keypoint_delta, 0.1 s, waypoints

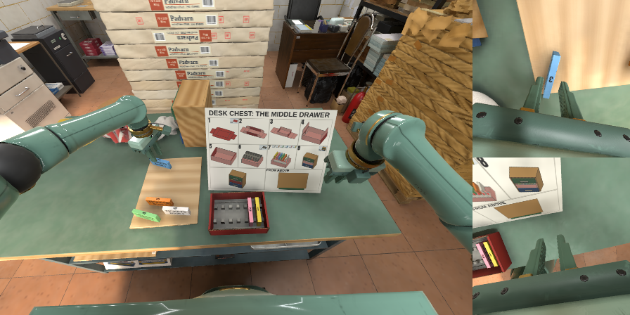R 279 424 274, -2 98 17, 100 1 1, 20. L -312 514 439, 0 100 -1, -28 -1 -96, 27. Base. Head -2 50. Camera 589, 0 77 64, 100 0 0

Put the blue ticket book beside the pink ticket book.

R500500500 L501530499 B500500500 E501499
